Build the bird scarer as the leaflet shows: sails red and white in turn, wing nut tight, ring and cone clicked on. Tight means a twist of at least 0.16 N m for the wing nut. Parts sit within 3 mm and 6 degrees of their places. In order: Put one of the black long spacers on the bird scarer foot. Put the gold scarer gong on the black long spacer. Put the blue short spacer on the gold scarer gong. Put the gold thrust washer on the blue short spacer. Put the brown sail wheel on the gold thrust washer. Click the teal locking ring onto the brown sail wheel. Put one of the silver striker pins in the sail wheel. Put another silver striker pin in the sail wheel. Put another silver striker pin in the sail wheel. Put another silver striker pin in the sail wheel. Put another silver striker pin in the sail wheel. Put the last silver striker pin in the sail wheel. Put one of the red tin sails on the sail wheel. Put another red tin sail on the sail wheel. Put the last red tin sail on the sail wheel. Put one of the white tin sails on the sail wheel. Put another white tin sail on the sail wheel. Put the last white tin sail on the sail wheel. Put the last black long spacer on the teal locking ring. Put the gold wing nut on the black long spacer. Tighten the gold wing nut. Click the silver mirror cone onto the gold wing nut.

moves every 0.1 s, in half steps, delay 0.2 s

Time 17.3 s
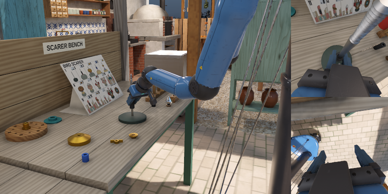C516 R603583662500600500534500594094e601537583 L479591561459571558581500558022e545546459

L500512497
L500510497
L500510497
L500512497
L500512497
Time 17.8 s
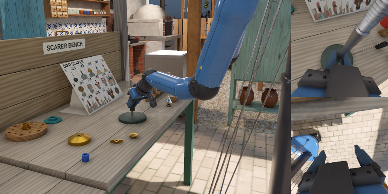C516 R603583662500600500534500594094e601537583 L479594561459571557581500559022e545545460

L500510497
L500510497
L500510497
L500510497
L500510497
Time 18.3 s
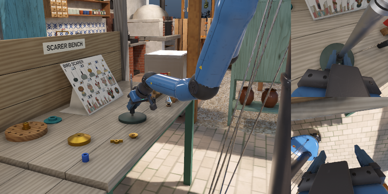C516 R603583662500600500534500594094e601537583 L479597561459571558581500559022e545545460

L499512499
L499510499
L500506497
L500506497
L500506497
